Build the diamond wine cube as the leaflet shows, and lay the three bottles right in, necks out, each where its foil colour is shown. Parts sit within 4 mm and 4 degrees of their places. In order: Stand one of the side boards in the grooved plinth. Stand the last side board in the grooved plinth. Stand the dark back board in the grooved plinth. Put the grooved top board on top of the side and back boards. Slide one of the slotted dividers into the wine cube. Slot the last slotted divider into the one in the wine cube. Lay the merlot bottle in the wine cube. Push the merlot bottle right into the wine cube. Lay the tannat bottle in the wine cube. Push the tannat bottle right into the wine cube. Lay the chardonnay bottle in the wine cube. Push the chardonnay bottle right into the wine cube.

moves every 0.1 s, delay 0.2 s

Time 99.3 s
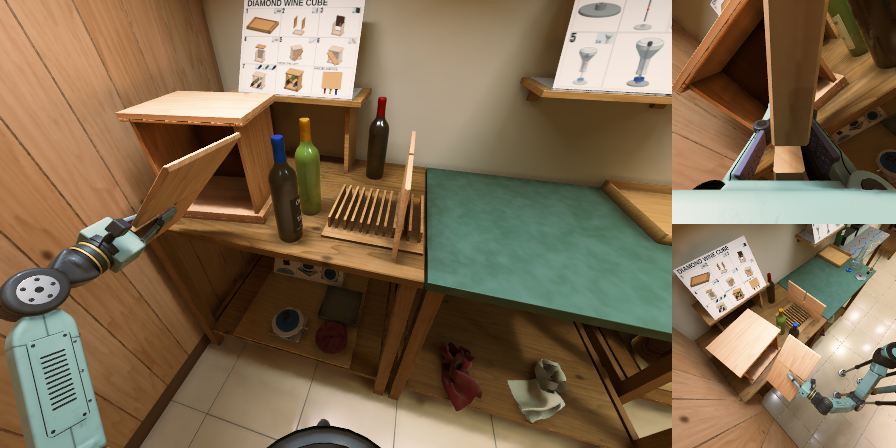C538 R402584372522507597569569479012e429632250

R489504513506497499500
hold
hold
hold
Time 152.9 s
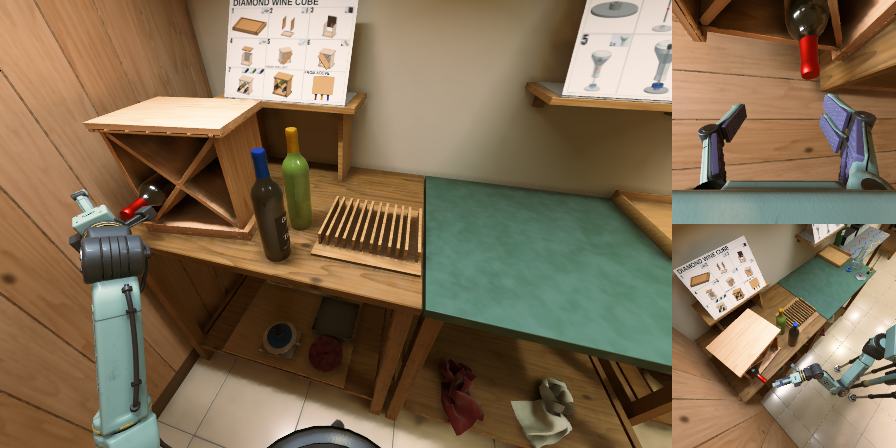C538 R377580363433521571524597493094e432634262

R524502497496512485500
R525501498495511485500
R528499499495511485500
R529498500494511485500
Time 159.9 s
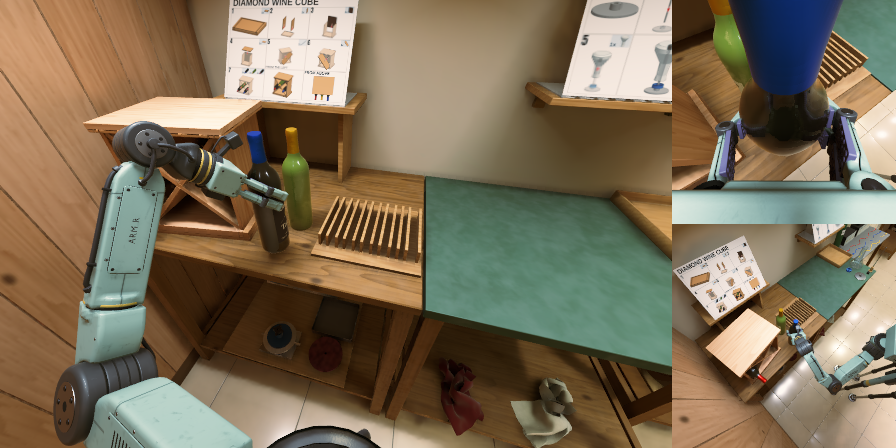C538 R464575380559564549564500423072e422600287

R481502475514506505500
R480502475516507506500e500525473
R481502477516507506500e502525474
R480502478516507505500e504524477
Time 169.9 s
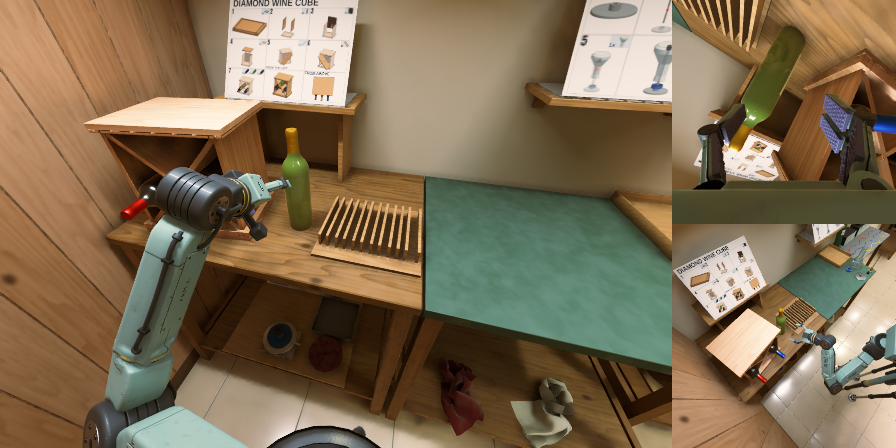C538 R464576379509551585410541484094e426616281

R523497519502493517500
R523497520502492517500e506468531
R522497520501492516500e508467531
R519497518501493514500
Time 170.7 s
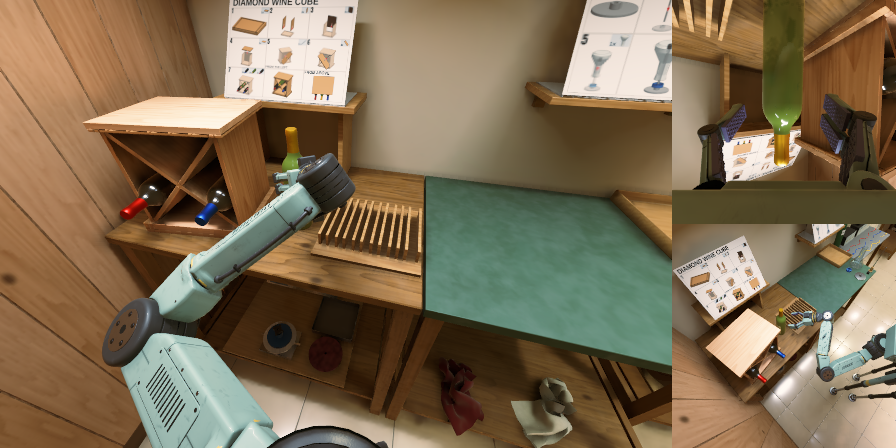C538 R482573393469543585406500466094e431593305

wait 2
R500501500
R500501501
R500501501
hold
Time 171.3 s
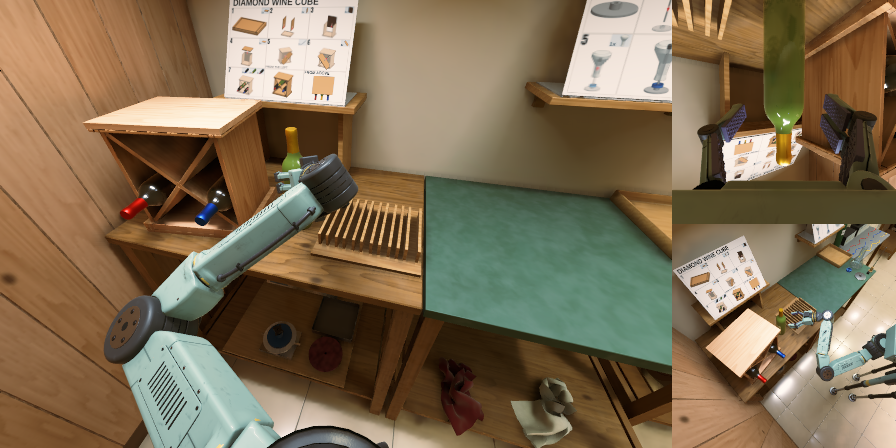C538 R482573394469542585406500466094e431593305

hold
hold
R497504508
R493509518
R489514527
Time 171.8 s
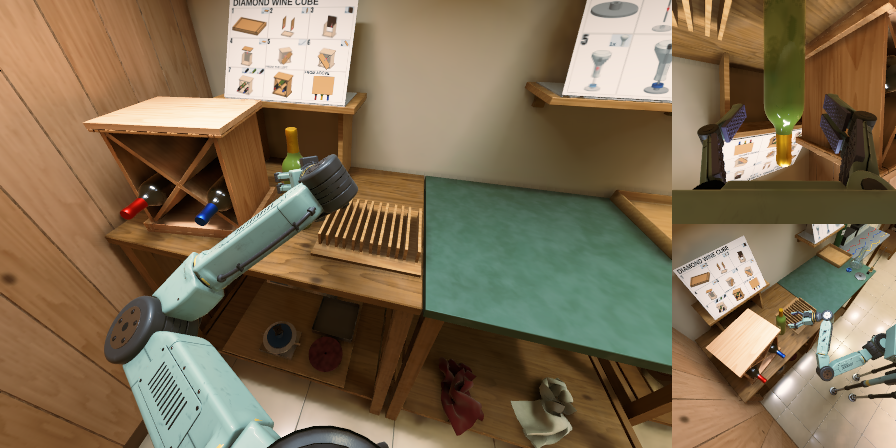C538 R482573394470542585406500466094e431593305

R488516532e503506501
R489515531e503503502
R490513527e503504502
R493510520e503504502
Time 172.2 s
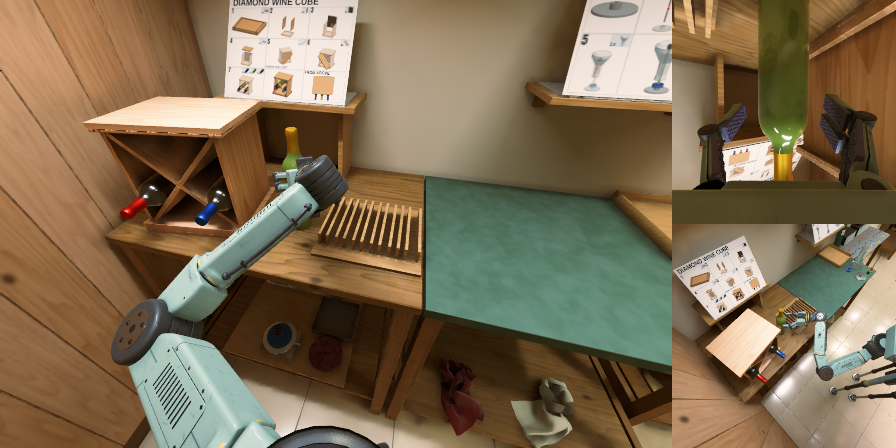C538 R478579404469543585406500466094e432596306

R495506512
R497503505
hold
R500500500
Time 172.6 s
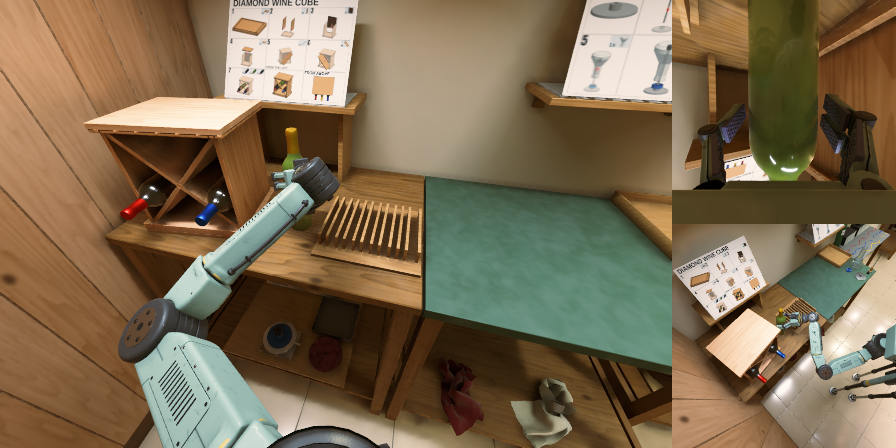C538 R474583413469543585406500466094e434597306

hold
R500500500500500500460
R500500500500500500460
R500500500500500500460
R500500500500500500460
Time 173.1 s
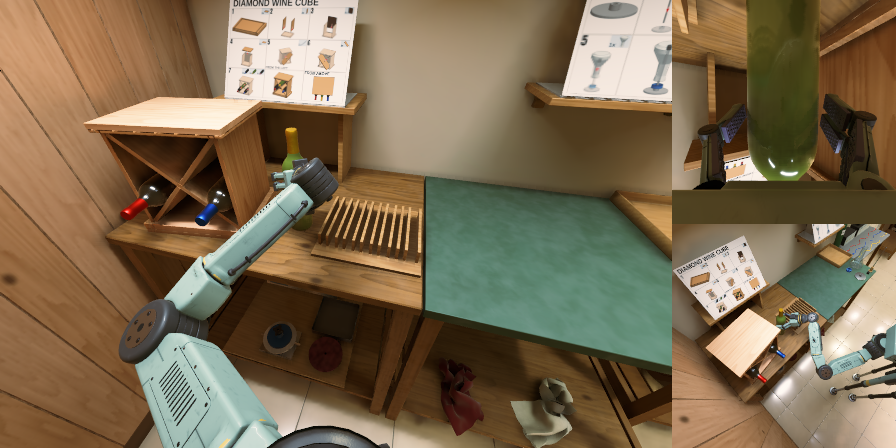C538 R474584414470542585406500466093e434598306

R500500500500500500460
R499500500500499500490
R499500500500499500490
R499500500500500500490
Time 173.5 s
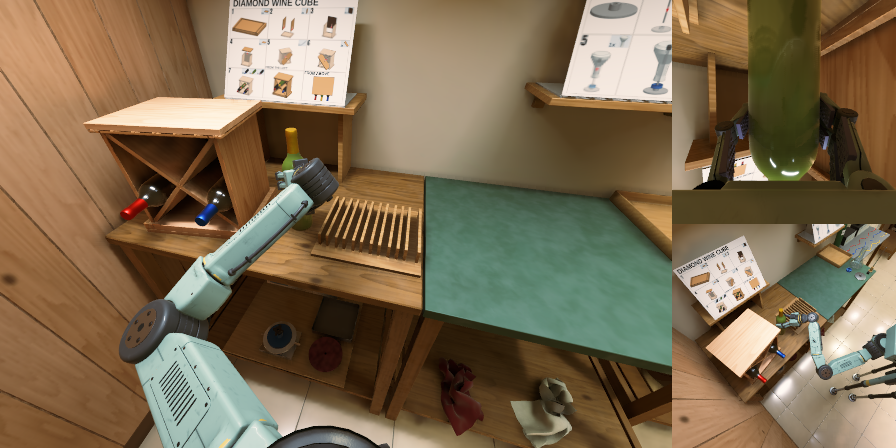C538 R474584414470542585406500467073e434598306

R499498500
R499491500
R499483500
R500475499
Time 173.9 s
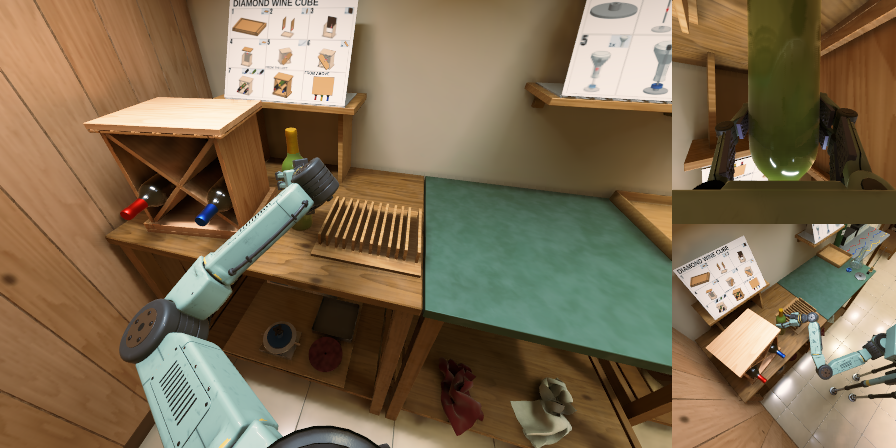C538 R474584414469542585406500466072e434598306

R502474498
R502480498e500489503
Re499493501
hold
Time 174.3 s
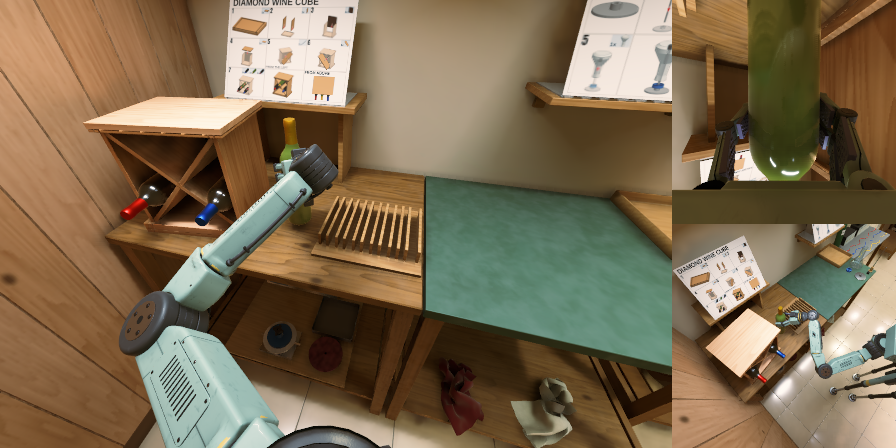C538 R474578414469543585406500466072e434594308

hold
hold
hold
R500496498
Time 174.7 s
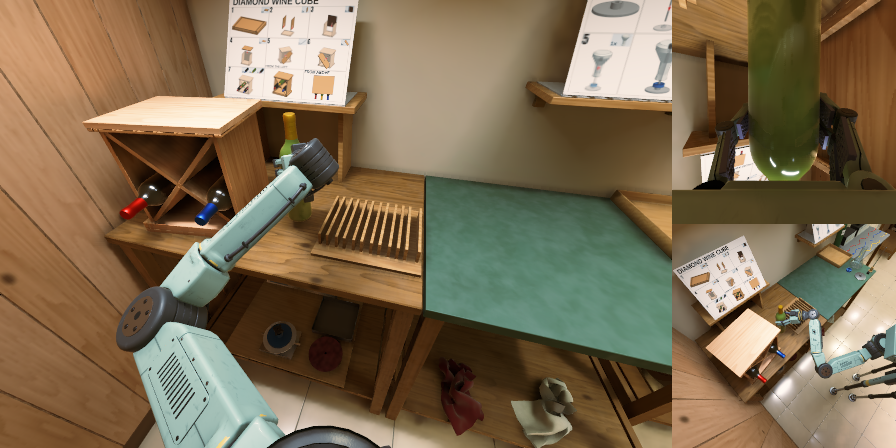C538 R474575414469543585406500466072e434592308

R500495498
hold
R501496498
hold
hold
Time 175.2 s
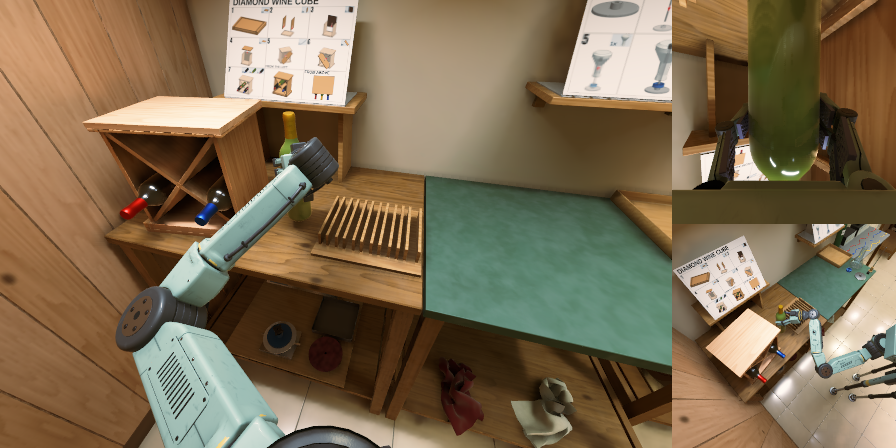C538 R474574414469543585406500466072e434592308

R495495490503497497500
R488492480506494494500
R481489470509492491500e488514481
R478489465510491490500e487516478
R475488463510490489500e488519477
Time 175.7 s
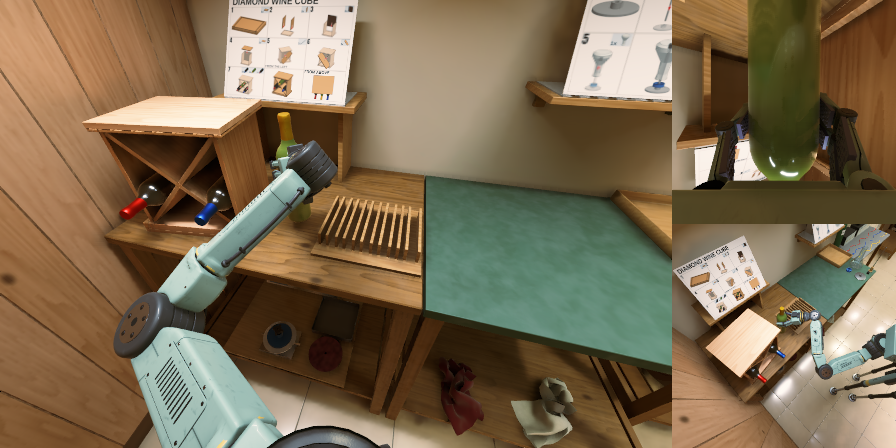C538 R472573410468540586408506462072e433594306

R473488463510489488500e489518477
R471486463511489488500
R470486463511490488500
R469486463511490487500
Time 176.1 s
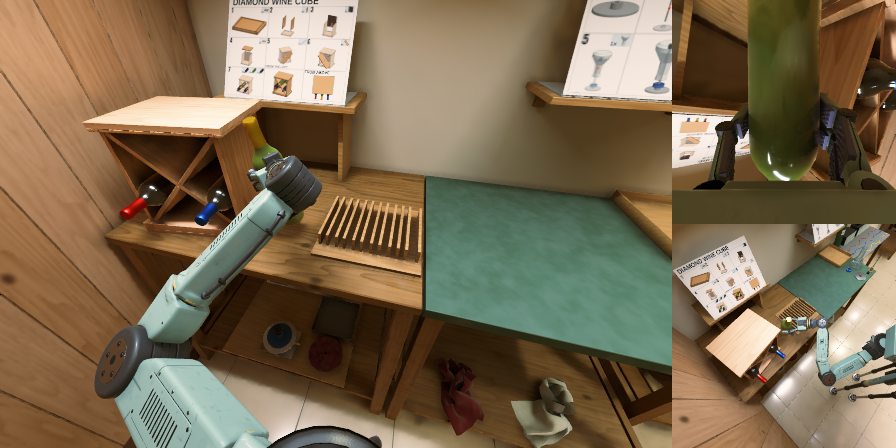C538 R463570396463534586415524454072e428602296

R470486464511490487500e494519477
R471485466512490487500e496515480
R472485467512491488500e498515481
R474486469512491488500e500515485
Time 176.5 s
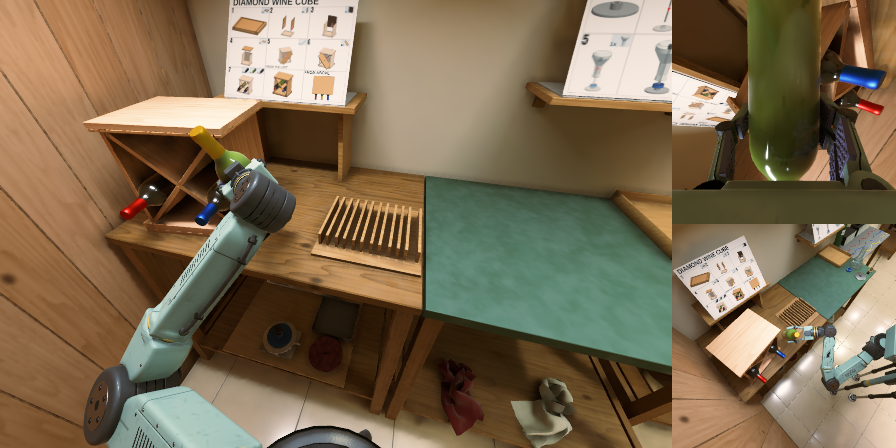C538 R449565379455528585431549447072e425610286

R474486470513491487500e501515486
R475488473513491487500e502515488
R474490475513490488500e503516489
R472493477514490490500e506518487
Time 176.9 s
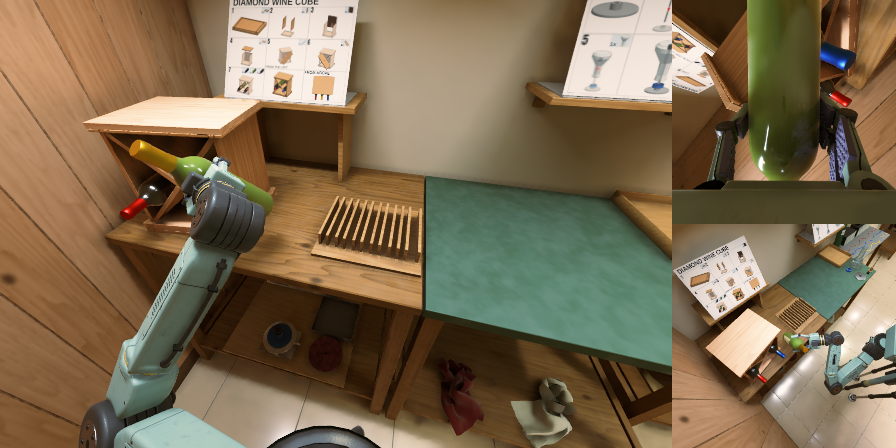C538 R437559366449522583448569449072e425617279

R469494478514490490500e506520486
R466496479514490490500e507521486
R464497482515490491500e510521488
R463500485515489492500e512522489
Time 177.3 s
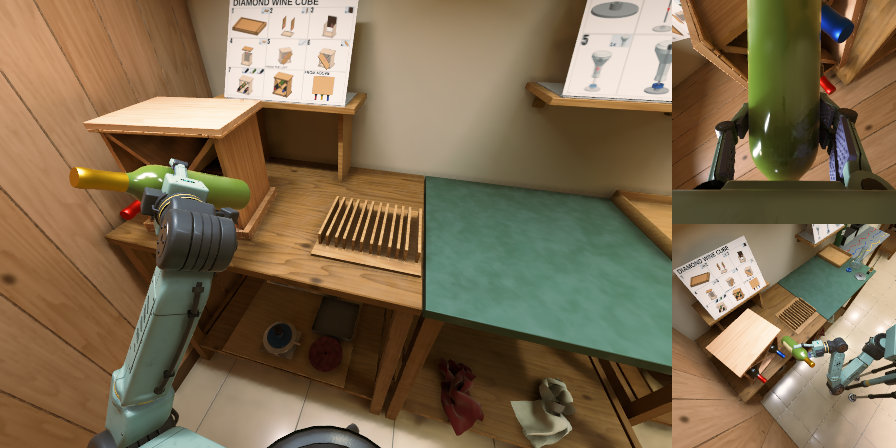C538 R424557355440516578467584458072e427624273

R464501488515489492500e513520493
R466503493515489493500e514519497
R468504498515489493500e514517502
R472506504515490493500e514514506
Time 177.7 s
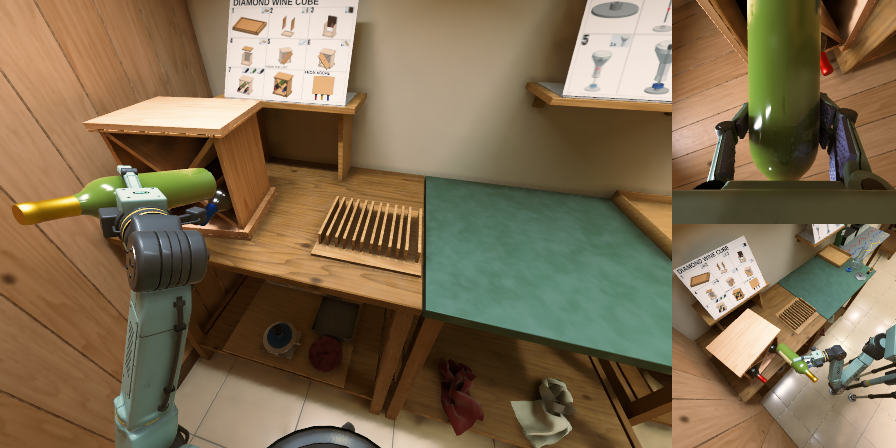C538 R409558349429508570483595472072e432633269

R476506508515490493500e513511509
R482505509513492495500e511508510
R488503507510494496500e507505508
R494500504
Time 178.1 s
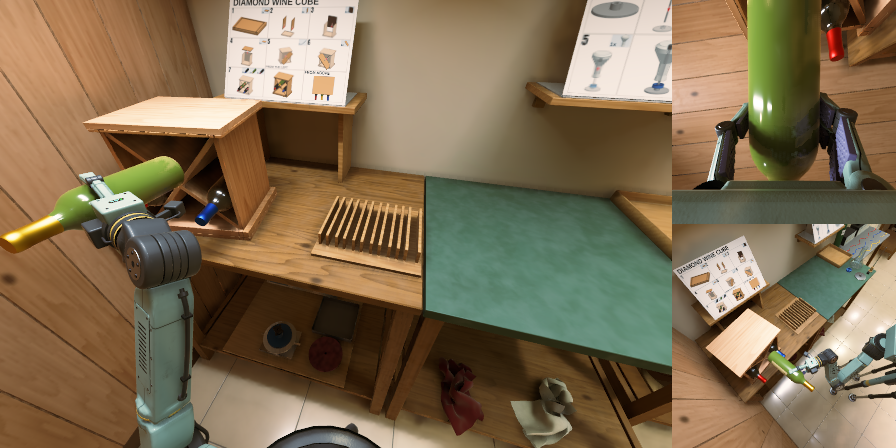C538 R395561350419502558496599491072e438639271

R499497502504500499500
hold
R502496500502500500500
hold
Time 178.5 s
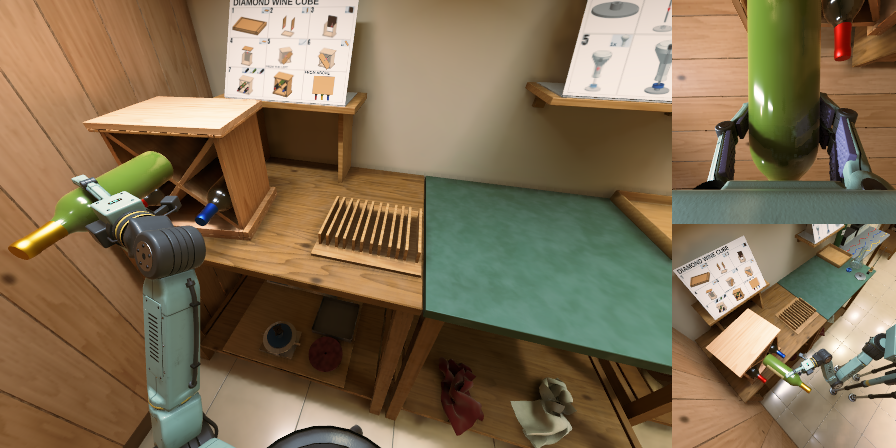C538 R391563352416501554500600498072e440640273

hold
R502497509
R503497520503500500500
R505497531e500493517
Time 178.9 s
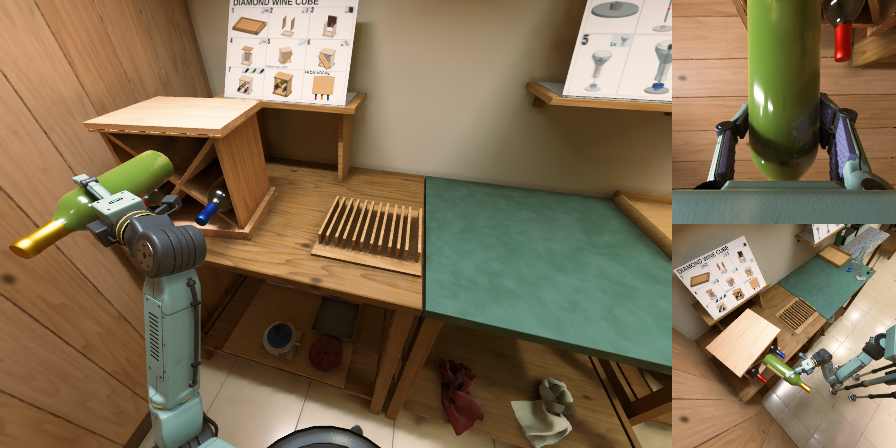C538 R391563353416501554500600498072e440640273

R506497536e499490519
R507496539503501500500e500489521
R507496539e501489521
R507498536e502490519
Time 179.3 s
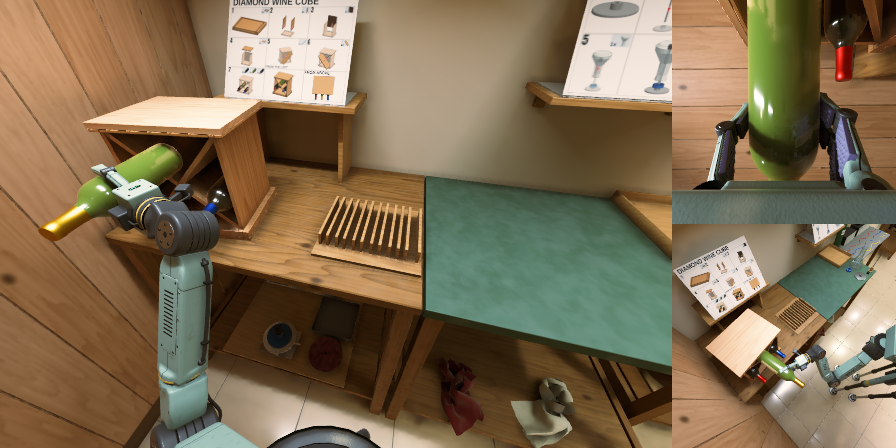C538 R393563365415500553500600499072e440636280

R506499531e503492516
R505500525503501500500e503495512
R504502521e503497509
R503503518e503498508
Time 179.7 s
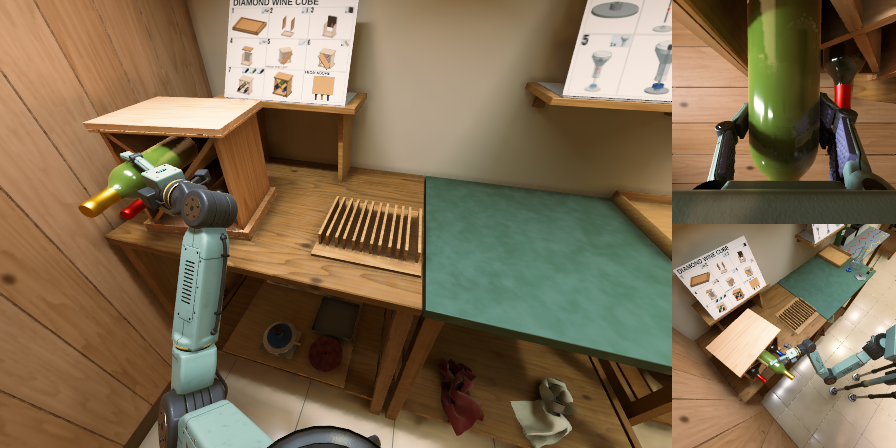C538 R395563380415500553500600500072e440632289

R503502518e503497508
R503502515e503498507
R503501510e503499505
R502499505e502500503
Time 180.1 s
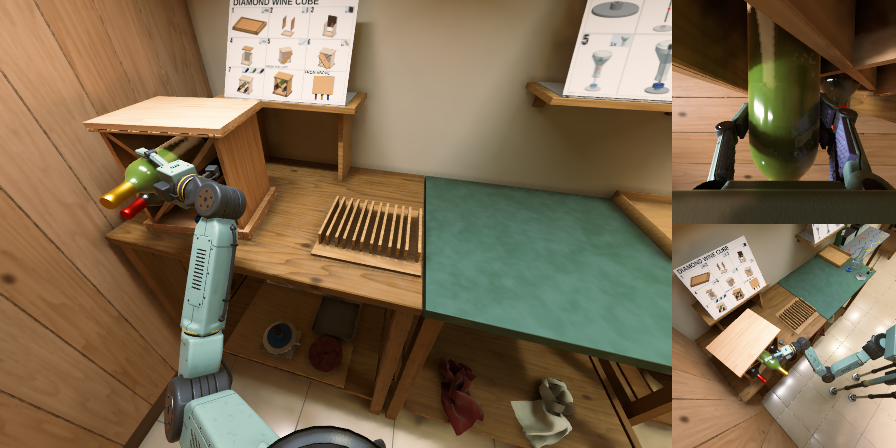C538 R396566389415500553500600500072e441630293

Re500500501
hold
hold
R500498499502500500521
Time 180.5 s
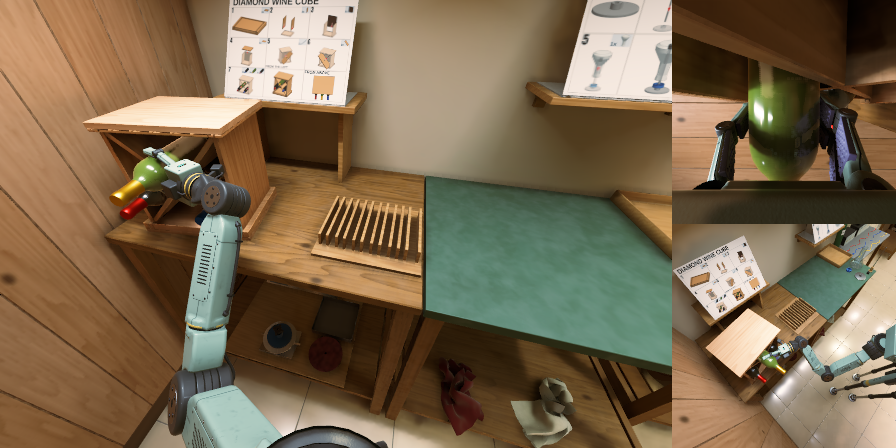C538 R397567393416500554500600500072e442629294

hold
hold
hold
hold
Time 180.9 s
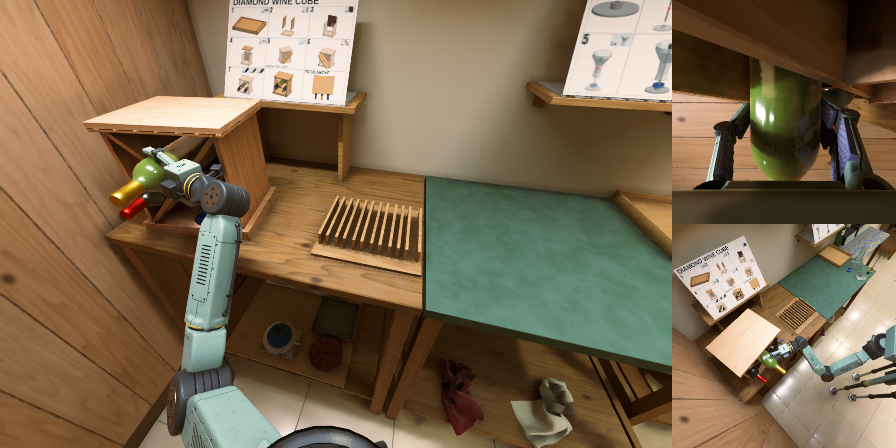C538 R397566393416499554499600501079e442629294

hold
R499503499
R498502488
R497501475499499500500
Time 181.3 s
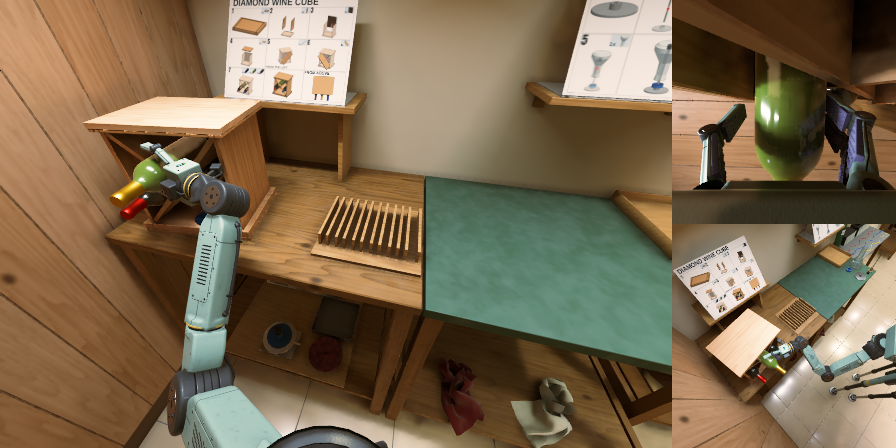C538 R397566393416498554499600502094e442629294

R495500462e497512479
R494498454498500500500e496513473
R494496450e497513473
R495492450e497511476
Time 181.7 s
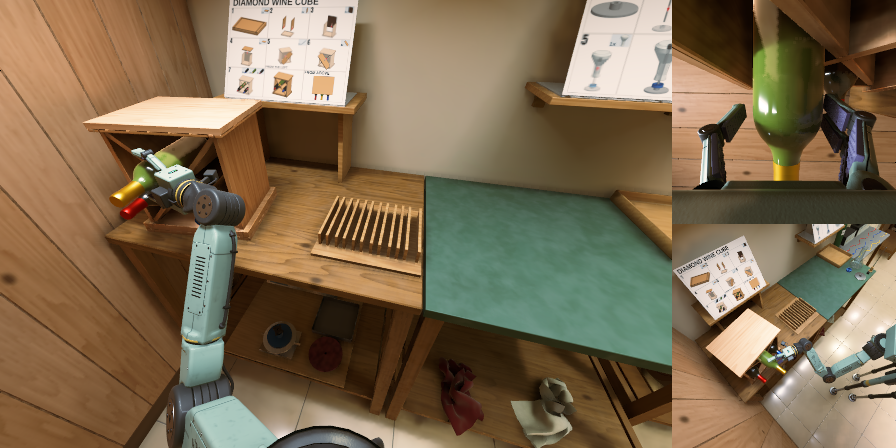C538 R396566385415499553500600501094e442633289

R495490449e496508477
R496488450e495505479
R496482461e491496487
R498477476e487485498
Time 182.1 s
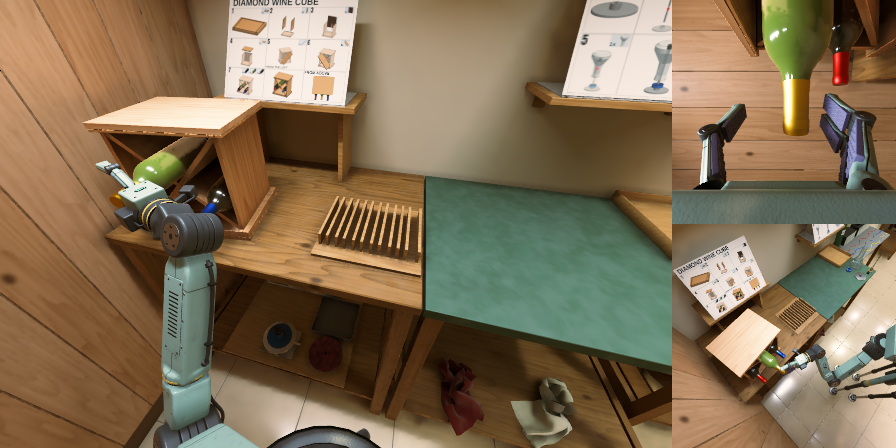C538 R393563361416500554499600500094e440638278

R499478495e487482507
R501485512e491483514
R503493525e496486517
R504498530e499489517
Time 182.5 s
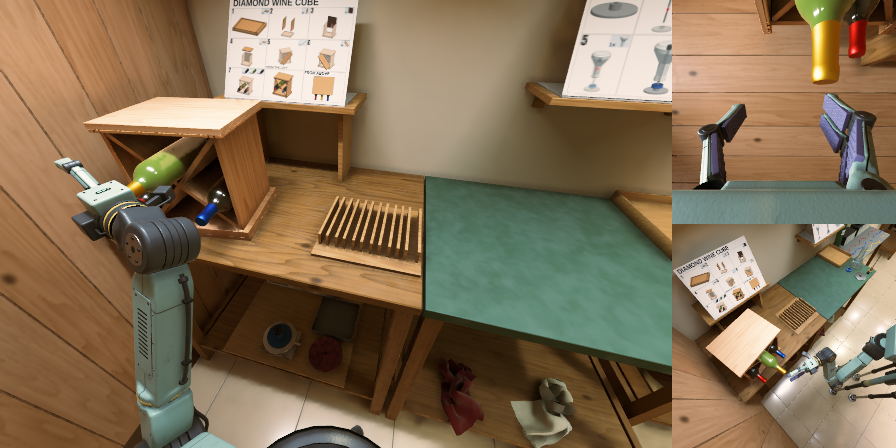C538 R393555350416500554500600500094e436635275

R505499533e501491518
R505500533e502491518
R505500528e503493515
R504500523e503494512
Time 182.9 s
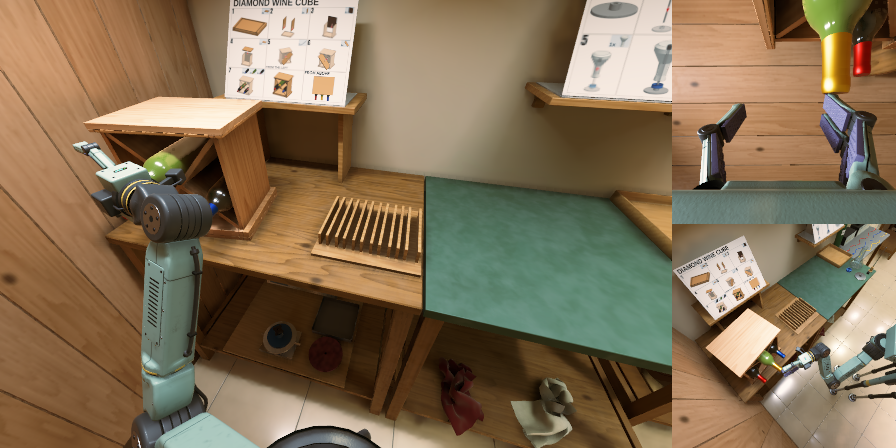C538 R394553361415501553500600499094e435629283

R503500517e502496508
R502500512
R502500507
hold
